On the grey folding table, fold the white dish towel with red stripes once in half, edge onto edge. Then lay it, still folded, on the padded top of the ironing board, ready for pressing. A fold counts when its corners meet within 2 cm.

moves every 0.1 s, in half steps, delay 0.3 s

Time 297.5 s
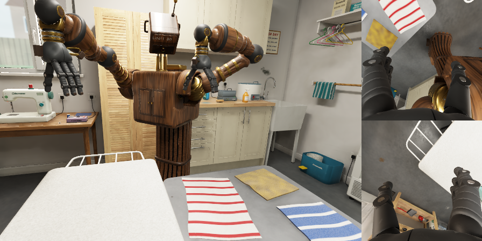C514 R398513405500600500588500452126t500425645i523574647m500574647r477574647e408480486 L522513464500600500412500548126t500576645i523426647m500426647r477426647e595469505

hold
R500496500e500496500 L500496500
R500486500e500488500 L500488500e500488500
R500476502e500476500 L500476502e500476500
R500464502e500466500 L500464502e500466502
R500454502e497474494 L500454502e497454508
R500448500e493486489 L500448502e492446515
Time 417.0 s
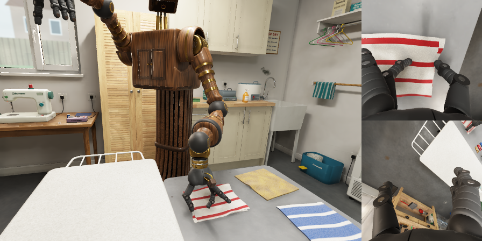C514 R398457405500600500587500452126t500425645i523574647m500574647r477574647e408424487 L521613391506598483404501472046t500536645i523399631m500472647r477401633e549541480

Lt500495500m500506500
Lt500494500m500506500
Lm500506500
R502500500 Lt500494500m500506500
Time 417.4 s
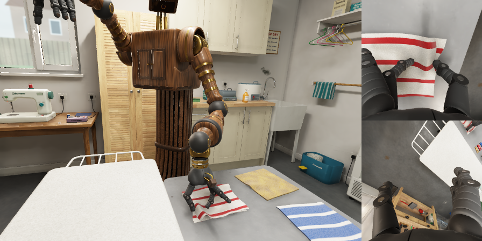C514 R398457405500600500588500452126t500425645i523574647m500574647r477574647e407425486 L521613391506598483404501472039t500533645i523399631m500477647r477401633e549541480

R500500500 Lt500494500m500507500
Lt500494499m500507499
Lt500494499m500507499
Lt500494499m500507499
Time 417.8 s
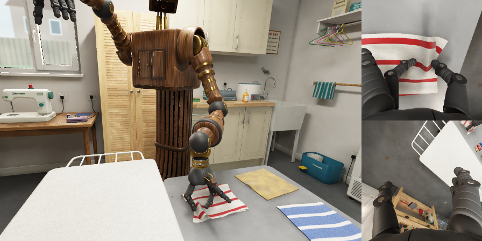C514 R398457405500600500588500452126t500425645i523574647m500574647r477574647e408425486 L521613391507598483404502472030t500530645i523399631m500481647r477401633e549541479

Lt500495500m500506500
Lt500495500m500506500
Lt500495500m500506500
L500506500t500494500m500507499
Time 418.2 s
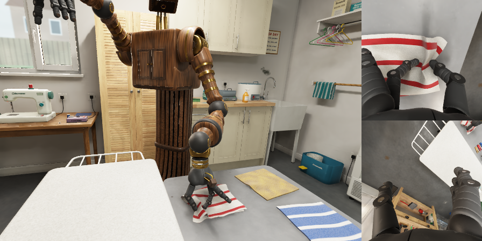C514 R398457405500600500588500452126t500425645i523574647m500574647r477574647e408425486 L521613391507598483404502472020t500525645i523399631m500487647r477401633e549541480

Lm500502499
Lt500494500
Lt500494499
Lt500494499
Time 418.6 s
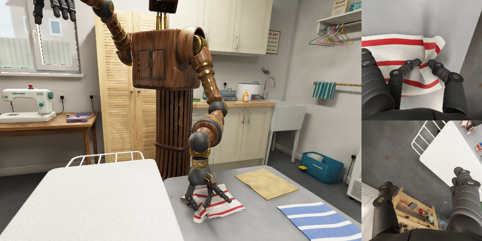C514 R398457405500600500588500452126t500425645i523574647m500574647r477574647e408424486 L521613391507598483404502472013t500522645i523399631m500491647r477401633e549541479

Lt500494500
Lt500494500
Lt500494500
Lt500493499
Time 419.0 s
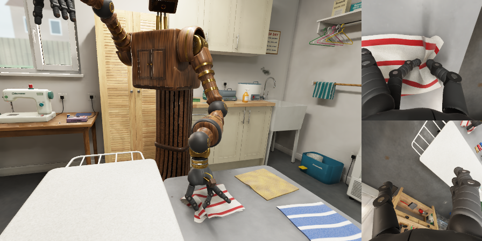C514 R398457405500600500588500452126t500425645i523574647m500574647r477574647e408424486 L521613391506598483404501472011t500519645i523399631m500490647r477401633e549541479

Lt500493499
Lt500493499
Lt500498499m500502499
R502498500 L506506503t500492496i500500499m500512495r500497498
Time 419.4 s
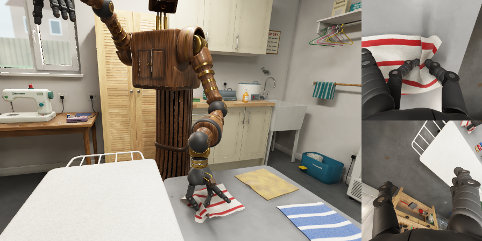C514 R397458405500600500588500452126t500425645i523574647m500574647r477574647e408424486 L521612391506598483404501472007t500515646i523399631m500490647r477401633e549541479

L502506502t500487494i500503502m500520491r500501500
Lt500483492i500506505m500524487r500504503
R498500500 Li500506504r500506505
L500504502t500485493i500504503m500522488r500506505
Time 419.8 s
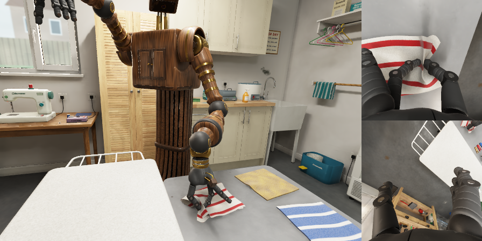C514 R398457405500600500588500452126t500425645i523574647m500574647r477574647e408424486 L522613391506598483404502472002t500512645i523400632m500492646r477401632e549541480

Li500503502r500507505
L502498500
R502500498 L502488502i500501500r500504503
L498474500500502502500t500486494m500520490r500504503
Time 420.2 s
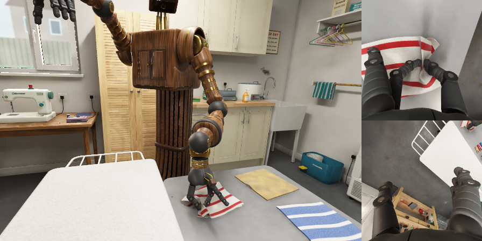C514 R398457405500600500588500452126t500425645i523574647m500574647r477574647e408424486 L521613391507598483404502472000t500511644i523410640m500493646r477407637e549541480

L494462499t500491496m500514494
L488450497500500502500t500494498m500510496r500501500
L484446496r500499499
L480452495
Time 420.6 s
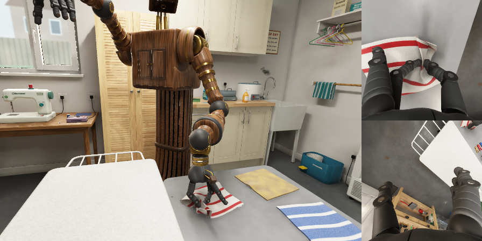C514 R398458405500600500588500452126t500425645i523574647m500574647r477574647e408425486 L521609391506598483404501473000t500511644i523416643m500493646r477412641e550540480

L480464495t500493497
L488480497
L496492498r500495497
L500498500
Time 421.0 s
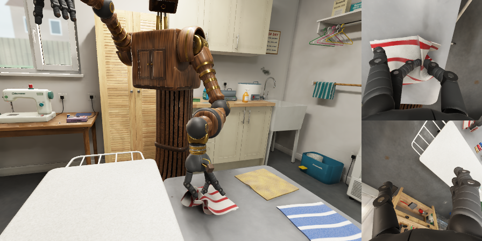C514 R398457405500600500588500452126t500425645i523574647m500574647r477574647e408425486 L517599390505598483404500472001t500511645i523417643m500493646r477416643e551539478

hold
hold
hold
hold
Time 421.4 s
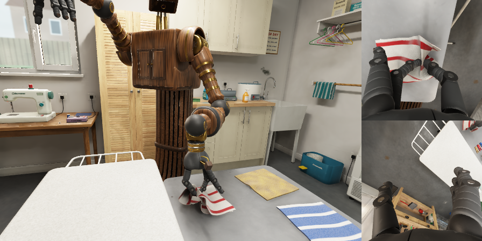C514 R398457405500600500588500452126t500425645i523574647m500574647r477574647e408425486 L516597390505598483404501472001t500511645i523417643m500493646r477413641e551539477

L492476499
L484452498
L476434497
R500498502 L470430494
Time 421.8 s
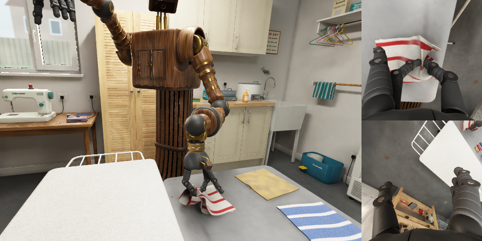C514 R398458405500600500588500452126t500425645i523574647m500574647r477574647e408425486 L516597390505599484404501472001t500511645i523417643m500493646r477411640e551539477

R498502498 L465430490
L461432489502500500500
L455436488
R502498502 L449442487
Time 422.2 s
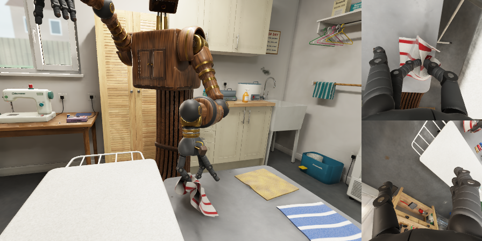C514 R398457405500600500588500452126t500425645i523574647m500574647r477574647e408425486 L510582389505598483404500472001t500511645i523417643m500493646r477411640e549538473

L439454486
R499498504 L429468485498500500500
R498500502 L424484482
L422496482
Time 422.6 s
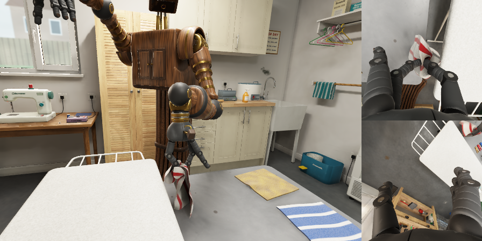C514 R398457405500600500588500452126t500425645i523574647m500574647r477574647e407426486 L500569386505599484404500472001t500511645i523417643m500493646r477411640e539538467

L422500482
L424498482498500500500
L424498482
L424500482498500500500
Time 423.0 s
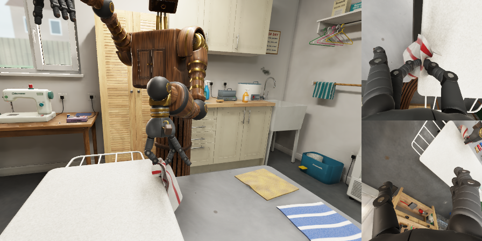C514 R398458405500600500588500452126t500425645i523574647m500574647r477574647e408424486 L483566381505598483404500472001t500511645i523417643m500493646r477411640e520538463

L424500482496500499500
L422502482t500492496m500513494
L421502484t500493497m500510495
L423502484498500500500m500511495
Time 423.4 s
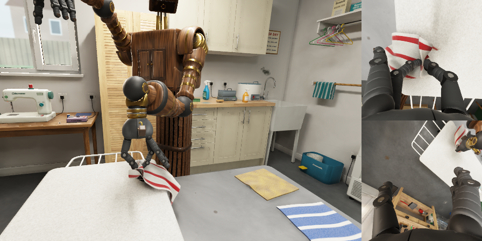C514 R398457405500600500588500452126t500425645i523574647m500574647r477574647e408424487 L467566377506598483404501472001t500511645i523417643m500493646r477411640e503534460

L423502484496500499500t500491496m500514494
L423502484t500489495m500516492
L423500484t500488495m500518491
L427500485496500501500t500486494m500520490
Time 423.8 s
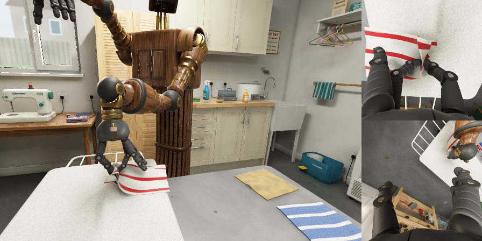C514 R398458405500600500588500452126t500425645i523574647m500574647r477574647e408424487 L449567373506598481404501472000t500511645i523417643m500493646r477411640e489527458

L439502486t500485493m500522488
L455502490
L476498495
Lt500487494m500519490
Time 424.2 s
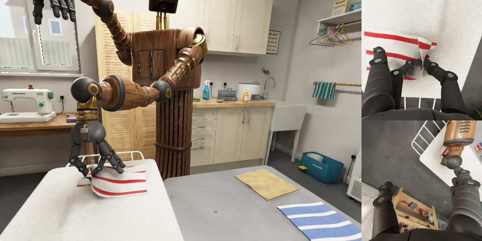C514 R398458405500600500588500452126t500425645i523574647m500574647r477574647e408424486 L433568369506598479404500472000t500511645i523417643m500493646r477411640e478517453

Lt500492497i500495497m500512495
Lt500493497m500510496
hold
hold
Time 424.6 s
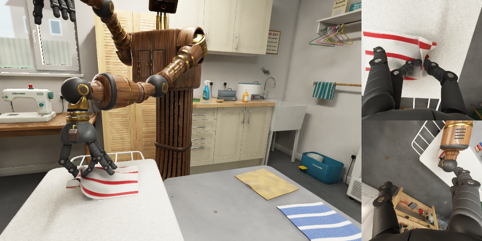C514 R398458405500600500588500452126t500425645i523574647m500574647r477574647e408424486 L429568368506598479404500472000t500511645i523417643m500493646r477411640e474511451

L497506494
L494512487498500500500
L496518483
L500522482
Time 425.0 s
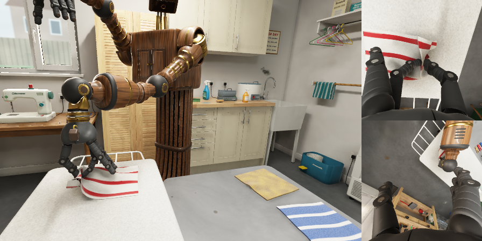C514 R398458405500600500588500452126t500425645i523574647m500574647r477574647e408424486 L429568368506598479404500472000t500511645i523413641m500493646r477411640e474511451

L508522481
L514520484t500491496m500513494
L516518488t500493497m500510495
R502498502 L513512494
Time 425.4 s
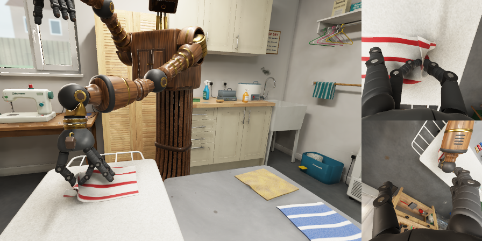C514 R398458405500600500588500452126t500425645i523574647m500574647r477574647e408424486 L428573364506597478404500472000t500511645i523413641m500493646r477411640e473505447

L506506499
R500498502 L502502500
R498500500 L498500500
R498500500 L496500499
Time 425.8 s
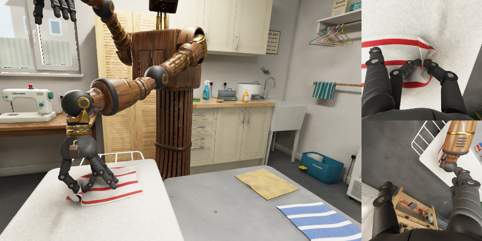C514 R398457405500600500588500452126t500425645i523574647m500574647r477574647e408424486 L432576362506597478404500472001t500511645i523413641m500493646r477411640e474502444

hold
hold
hold
L504498502
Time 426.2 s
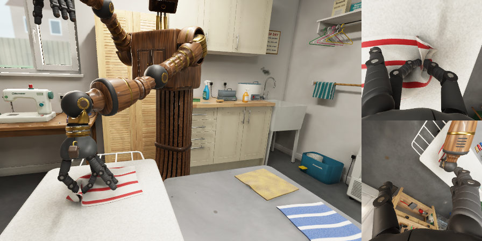C514 R398458405500600500588500452126t500425645i523574647m500574647r477574647e408425486 L431577361506597478404500472001t500511645i523413641m500493646r477411640e474501444

R502500500 L504500501
L504504501
L504508501
L504508501
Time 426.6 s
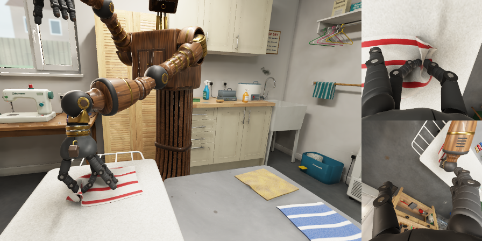C514 R398457405500600500588500452126t500425645i523574647m500574647r477574647e408425486 L431576362506597478404500472001t500511645i523413641m500493646r477411640e474502444

L502504500
Lt500492497m500512495
Lt500491496m500514494
L502504500502500498500t500489495m500516492
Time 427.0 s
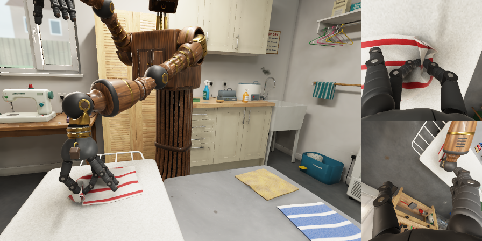C514 R398457405500600500588500452126t500425645i523574647m500574647r477574647e408424486 L432578362506597478404500472000t500511645i523413641m500493646r477411640e474502444

Lt500488495m500519491
Lt500486494m500521490
Lt500485493m500523488
hold
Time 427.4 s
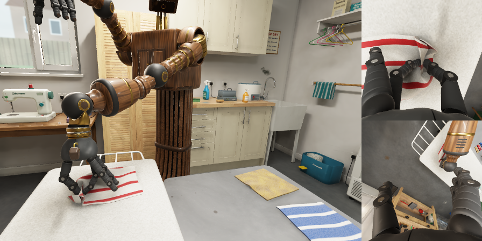C514 R398457405500600500588500452126t500425645i523574647m500574647r477574647e408424486 L432578361507597479404500472000t500511644i523413641m500493646r477411640e474500443

hold
Lt500489494i500497498m500518490r500499499
Lt500504499i500496497m500499498r500496497
L502502502t500522501i500491493m500477501r500488491
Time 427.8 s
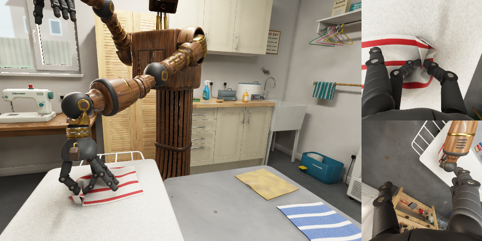C514 R398457405500600500588500452126t500425645i523574647m500574647r477574647e408424486 L432578361507597479404500472000t500511645i523413641m500493646r477411640e474499443

R500500500 L502502502t500528501m500469501
R500500498 L502502498t500526500i500492494m500467501
Lt500521499i500492494m500474499r500496497
Lt500516499i500494495m500481499r500496496
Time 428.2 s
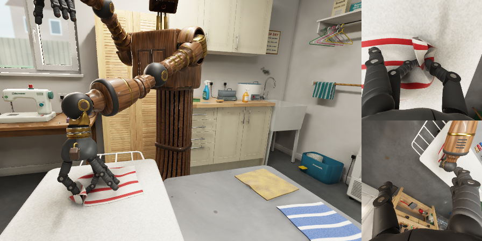C514 R398457405500600500588500452126t500425645i523574647m500574647r477574647e408425486 L432578362507597479404501472018t500520645i523410639m500485645r477407637e474499443

Lt500511499m500487499
Lt500503499i500494495m500497500
R500500502 L500500502t500489500i500498498m500516500r500502502
L500500502t500481499i500504503m500528498r500506505
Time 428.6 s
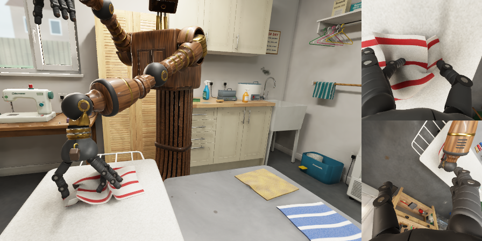C514 R398457405500600500588500452126t500425645i523574647m500574647r477574647e407426486 L432578361507598479404501472071t500544644i523403634m500455645r477400631e474499443

L502502502t500479498i500506505m500530496
Lt500483498i500506505m500521496r500506505
L504502501t500488499i500507505m500510499r500506505
Li500507505m500502501r500507505
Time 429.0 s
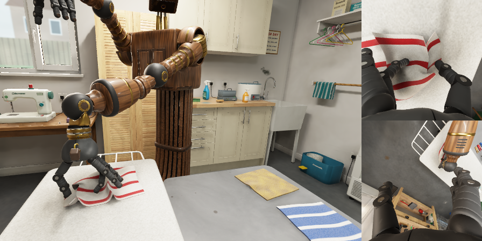C514 R398458405500600500588500452126t500425645i523574647m500574647r477574647e408425486 L432578362507597479404501472046t500535644i523403634m500471645r477402633e474499443

Lt500496501m500498503r500506504
L504502501i500503502m500497502r500502502
Li500499499m500497502r500501501
Li500496497r500499499
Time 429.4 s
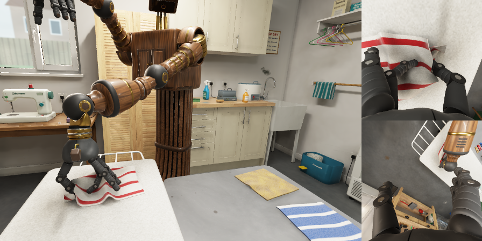C514 R398458405500600500588500452126t500425645i523574647m500574647r477574647e408424486 L432578362507597479404500472021t500522643i523410639m500484643r477409639e474501444

L506504501500500500500t500499501m500497502r500496497
Lm500496502r500493495
L506504503i500497497r500491493
Li500496497m500497501r500492494
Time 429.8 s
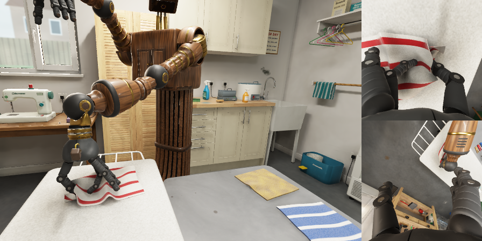C514 R398457405500600500588500452126t500425645i523574647m500574647r477574647e408424486 L432578362506597479404500472021t500522644i523409639m500483644r477411640e474501444

L506504503i500495496r500494495
Li500496497
L506506501i500497498r500496497
Li500498498
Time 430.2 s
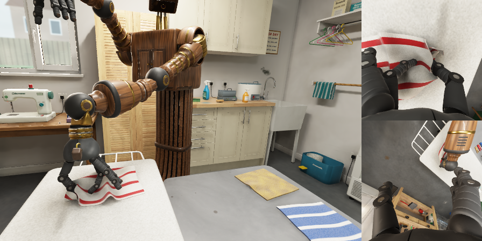C514 R398457405500600500588500452126t500425645i523574647m500574647r477574647e408424486 L433578362506597478404500472023t500522645i523405636m500482645r477404635e475504445

Li500498499
Lr500498498
Li500499499
hold
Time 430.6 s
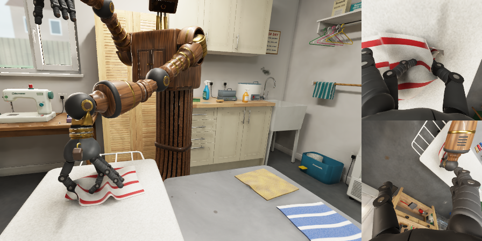C514 R398457405500600500588500452126t500425645i523574647m500574647r477574647e408424486 L433578362506597478404500472023t500523645i523402633m500482645r477401632e475504445

R502500500 L506504503
R502506500e500508500 Li500499499e502514502
R500516500e500518500 Lr500501500e501524504
R496526499e498526500 Lm500498501e501532504
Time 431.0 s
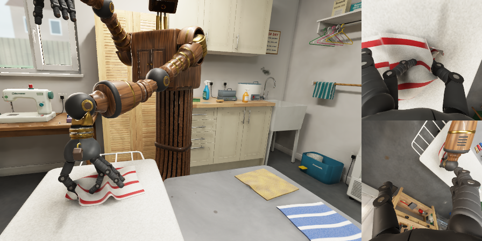C514 R398458405500600500588500452126t500425645i523574647m500574647r477574647e408424486 L433578362506597478404500472023t500522645i523401632m500482645r477399631e476504445

R496530499e498530500 Le501538504
R498534500e500534500 Lr500499500e501542504
R502536498e500538500 Le499544504
R502536498e500538500 Le500542502
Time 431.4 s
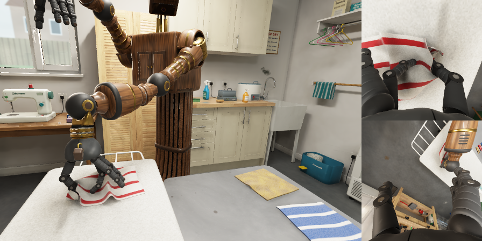C514 R398462405500600500588500452126t500425645i523574647m500574647r477574647e408428486 L434578362506597478404500472023t500521645i523400631m500481646r477401631e476509446

R502534498e500538500 L504504501e500540502
R502530500e500534500 Lr500500499e500534500
R500526500e500526500 L502506500e500526500
R500518500e500518500 Lr500500499e498516500
